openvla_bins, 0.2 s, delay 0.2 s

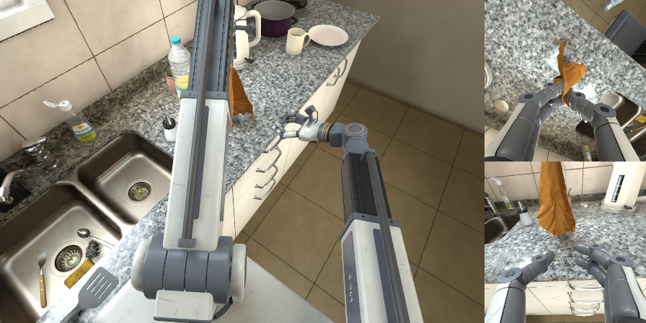R 125 -126 862, -77 -25 59, 59 -65 48, 30, tips 0 -24 146, 12 23 146, -12 23 147. L -49 -295 790, 0 57 82, -12 81 -57, 0, tips 0 6 146, 12 -4 148, -12 -5 147. Camera 1634, 0 -57 -82

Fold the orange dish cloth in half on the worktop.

108 112 147 126 135 135 61 128 128 128 128 128 128 128 128 128 128 128 128 128 128 128 0 128 128 128 128 128 128 128 128 128
